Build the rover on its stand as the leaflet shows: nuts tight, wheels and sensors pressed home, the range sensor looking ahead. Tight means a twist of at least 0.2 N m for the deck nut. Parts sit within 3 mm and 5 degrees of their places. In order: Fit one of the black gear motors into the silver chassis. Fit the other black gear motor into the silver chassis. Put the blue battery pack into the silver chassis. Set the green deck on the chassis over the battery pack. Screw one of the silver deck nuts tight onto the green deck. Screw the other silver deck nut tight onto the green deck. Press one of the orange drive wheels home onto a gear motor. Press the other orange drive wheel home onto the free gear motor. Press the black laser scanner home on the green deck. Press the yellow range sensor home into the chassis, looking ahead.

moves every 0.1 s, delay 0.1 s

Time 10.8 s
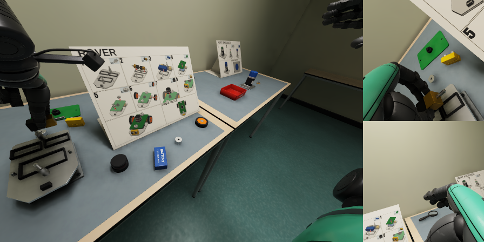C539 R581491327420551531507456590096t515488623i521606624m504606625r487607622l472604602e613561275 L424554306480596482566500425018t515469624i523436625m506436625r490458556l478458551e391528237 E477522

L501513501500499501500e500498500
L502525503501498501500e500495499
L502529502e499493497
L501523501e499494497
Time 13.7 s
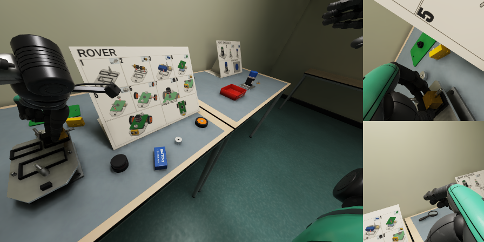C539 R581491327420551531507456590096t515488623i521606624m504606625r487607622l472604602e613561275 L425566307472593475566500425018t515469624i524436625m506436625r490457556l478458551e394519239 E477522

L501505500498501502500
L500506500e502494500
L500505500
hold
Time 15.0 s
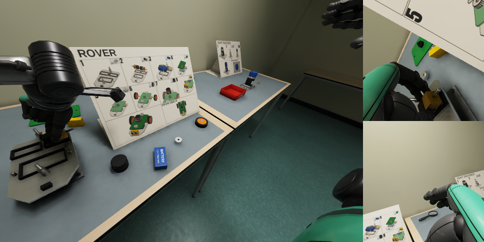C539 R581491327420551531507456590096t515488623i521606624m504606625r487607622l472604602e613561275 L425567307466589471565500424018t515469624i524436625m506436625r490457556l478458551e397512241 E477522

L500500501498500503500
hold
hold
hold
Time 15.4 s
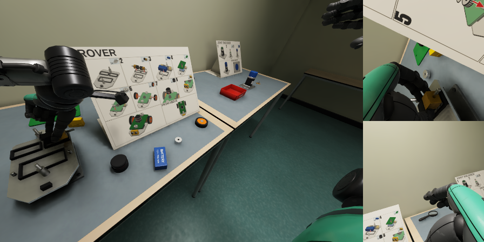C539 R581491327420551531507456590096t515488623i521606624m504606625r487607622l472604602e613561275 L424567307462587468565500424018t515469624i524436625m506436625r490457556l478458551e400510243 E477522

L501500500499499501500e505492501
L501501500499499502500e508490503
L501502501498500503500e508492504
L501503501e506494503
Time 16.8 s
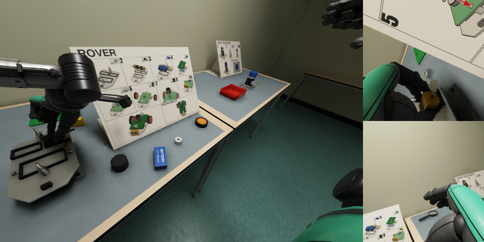C539 R581490327420551531507456590096t515488623i521606624m504606625r487607622l472604602e613561275 L425568307459584465566501425018t515469624i524436625m506436625r490457556l478458551e403506245 E477522

L500496500497500504500e510491504
L501499500496500505500e509496506
L501500500496500504500
hold
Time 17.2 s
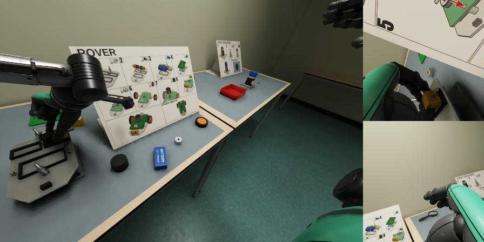C539 R581490327420551531507456590096t515488623i521606624m504606625r487607622l472604602e613561275 L425567307454580461566501425018t516469625i524436626m506436625r490457556l478458551e407503246 E477522

L500500500499500501500
hold
hold
L499500499500501500500
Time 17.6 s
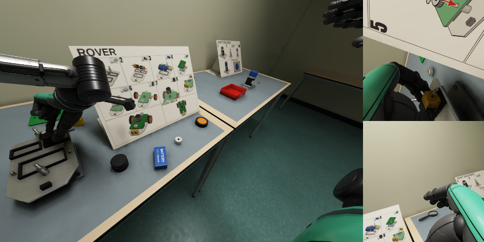C539 R581490327420551531507456590096t515488623i521606624m504606625r487607622l472604602e613561275 L425567307453579460566501425018t516469625i524436626m506436625r490457556l478458551e408503247 E477522

L498502499499502500500
L498505499499502500500
L499507500i499506498
L500506500
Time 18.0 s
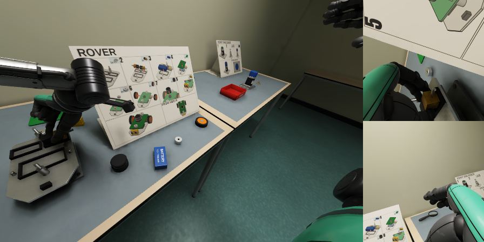C539 R581490327420551531507456590096t515488623i521606624m504606625r487607622l472604602e613561275 L424568307452578460564500423018t515469625i524436626m506436625r490457556l478458551e408504247 E477522

L500504500
hold
L500503500499500499500
hold
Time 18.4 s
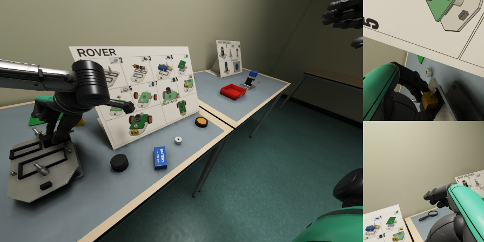C539 R581490327420551531507456590096t515488623i521606624m504606625r487607622l472604602e613561275 L424569307452578460564500423018t515469625i523437625m506437625r490457556l478458551e407504247 E477522

hold
L500499499
L500495500499500500500
L501495500498500502500
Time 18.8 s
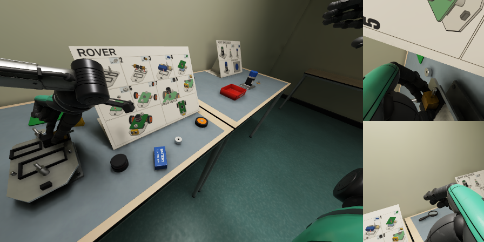C539 R581490327420551531507456590096t515488623i521606624m504606625r487607622l472604602e613561275 L424568307453579460564500423018t516469625i524436625m506437625r490457556l478458551e407504247 E477522

L502496501498500504500
hold
hold
hold
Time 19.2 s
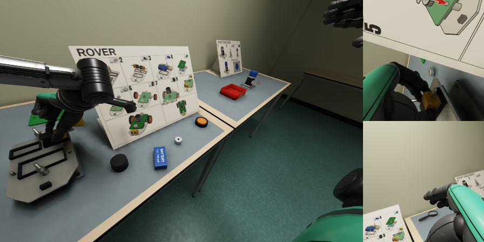C539 R581490327420551531507456590096t515488623i521606624m504606625r487607622l472604602e613561275 L424567307450576458564500423018t516469625i524436625m506437625r490457556l478458551e409503248 E477522

L500501499499500501500e503496500
L500503499498500502500t500489497i499504499m500503499
L500505500
L500506500499500500500
L500504499
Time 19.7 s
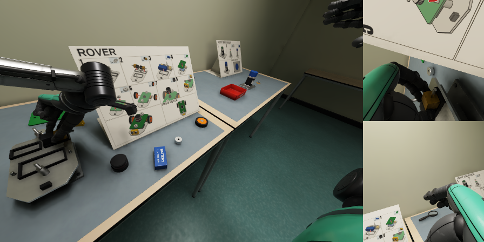C539 R581490327420551531507456590096t515488623i521606624m504606625r487607622l472604602e613561275 L424568307449574457564500423018t515469625i524436625m506436625r490457556l478458551e410503249 E477522

L500503499
hold
hold
L500503499499500500500t501495498i500502499m500502499
Lt501500500i501500500m500501500
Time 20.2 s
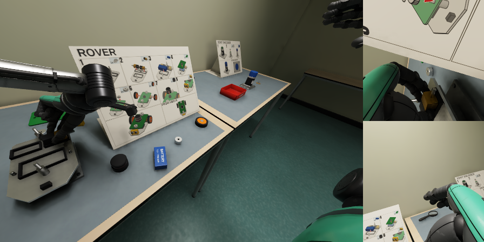C539 R581490327420551531507456590096t515488623i521606624m504606625r487607622l472604602e613561275 L424569307449574457564500423018t515469625i523436625m506436625r490457556l478458551e410503249 E477522

L500502499t500501500i500499500m500499500
L500500499500500499500t500501500i500498500m500498500
L500494499t500502500i500497501m500497500
L499486499t500503500i500497501m500497500e501488493
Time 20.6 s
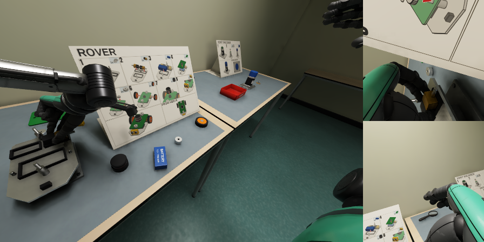C539 R581490327420551531507456590096t515488623i521606624m504606625r487607622l472604602e613561275 L424568307449574457564500424021t515471625i523435625m506435625r490457556l478458551e410503249 E477522

L496480499503502498500t500509500i500491500m500492500r500501504l500501502
L492478498507503495500t500510500i500492500m500492500l500502505
L484482497512505490500r500502507l500501504
L478486496517507487500i501498500
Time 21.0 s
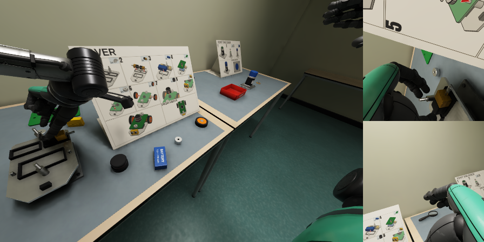C539 R581490327420551531507456590096t515488623i521606624m504606625r487607622l472604602e613561275 L423562307450578462563501422037t515478625i523426625m506427625r490458559l478460553e408499244 E477522

L474491495521508485500r500500503l500500502
L471494494523509484500r500500502e456518437
L467497494524511484500r500500502
L461499493523512486500l501500502
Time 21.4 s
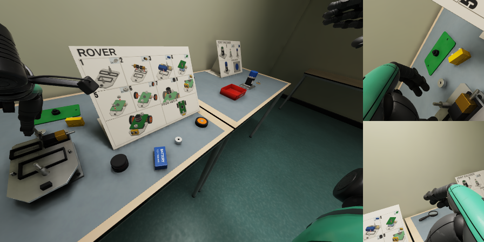C539 R581490327420551531507456590096t515488623i521606624m504606625r487607622l472604602e613561275 L413558306465593490555512417042t515482625i524424625m506425625r490459564l478460557e391503223 E477522

L451502493520514490500r500500502
L442504494516515494500
L438506494509515499500l500501501
L436507495502515503500
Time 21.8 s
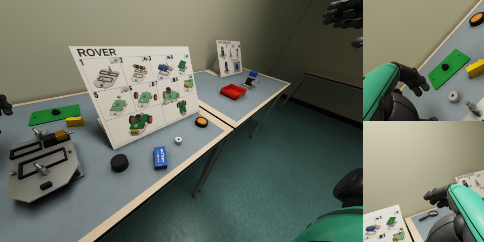C539 R581490327420551531507456590096t515488623i521606624m504606625r487607622l472604602e613561275 L395559305482596522541528413043t515482625i524424625m506425625r490459566l479460559e380522194 E477522

L436509497497515502500
L436510498493514498500
L439512498490514491500
L443512499489514485500
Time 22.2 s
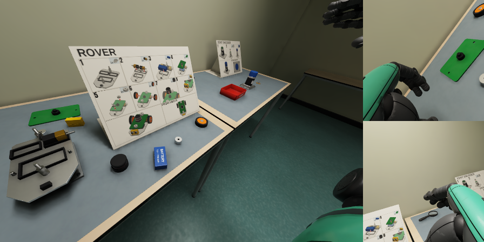C539 R581490327420551531507456590096t515488623i521606624m504606625r487607622l472604602e613561275 L369563304487596523522526406043t515482625i524424625m506425625r490459566l478461559e380530185 E477522

L453511500489512481500
L462509500490510481500
L471507500492508483500
L477505500495506486500
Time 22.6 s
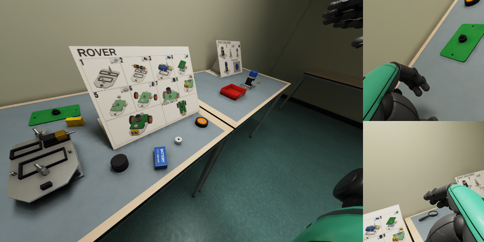C539 R581490327420551531507456590096t515488623i521606624m504606625r487607622l472604602e613561275 L350568303514599507509506401043t515482625i524424625m506425625r490459566l478461559e379525199 E477522

L485503500497504491500
hold
hold
hold
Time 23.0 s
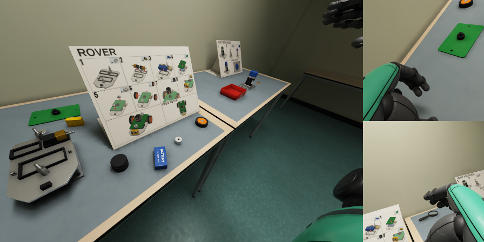C539 R581490327420551531507456590096t515488623i521606624m504606625r487607622l472604602e613561275 L344569303528596501502500400043t515482625i524424625m506425625r490459566l478461559e381526213 E477522

hold
B500501496
B501501487
B503502475
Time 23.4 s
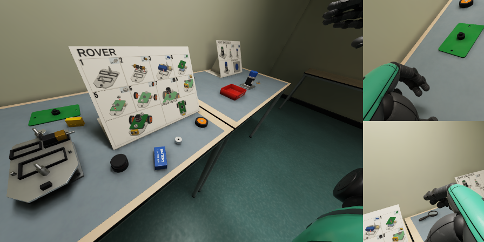C539 R581490327420551531507456590096t515488623i521606624m504606625r487607622l472604602e613561275 L344569302528596501503500400043t515482625i524424625m506425625r490459566l478461559e381526213 E477522

B504504463
B505505452
B507505441
B508506433
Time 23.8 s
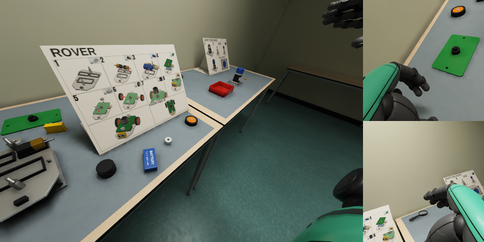C539 R581490327420551531507456590096t515488623i521606624m504606625r487607622l472604602e613561275 L344569303528596501503500400043t515482625i524424625m506425625r490459566l478461559e381526212 E477522

B508507426
B508507422
B509508419
B509508419
